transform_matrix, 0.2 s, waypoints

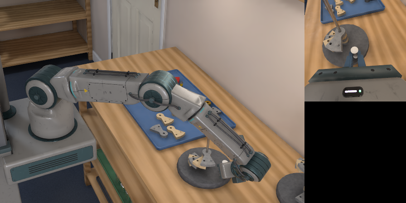R 540 -352 54, 13 70 -70, 98 -19 0, 12. Base. Camera -186 -1152 1024, 40 73 -56, 89 -46 3
matrix: 0.129 0.982 0.134 0.540 0.689 -0.186 0.700 -0.352 0.713 0.002 -0.701 0.054; gripper: 0.012
base: 0.000 0.000 0.000

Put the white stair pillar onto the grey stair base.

matrix: 0.137 0.981 0.139 0.540 0.696 -0.195 0.691 -0.353 0.704 0.002 -0.710 0.051; gripper: 0.026
